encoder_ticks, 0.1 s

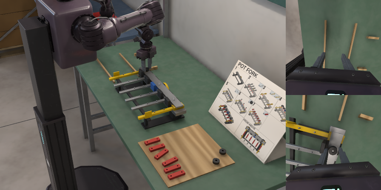R joints 96 -4 -120 76 -61 12 -113, 476 55 110, 1 0 -100, 97 26 1, 34. L joints 111 75 -128 112 -72 -2 30, 396 370 148, 0 0 -100, 100 -9 0, 54. Torso joints 860. Base. Camera -396 -1476 1084, 40 73 -55, 87 -50 -3
3138,2000,677,2912,1355,2187,761,34,3309,2900,590,3326,1234,2024,2391,54,860,0,0,2048

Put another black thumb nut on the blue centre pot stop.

3158,2028,690,2947,1347,2191,765,48,3310,2900,591,3328,1233,2024,2392,54,860,0,0,2048
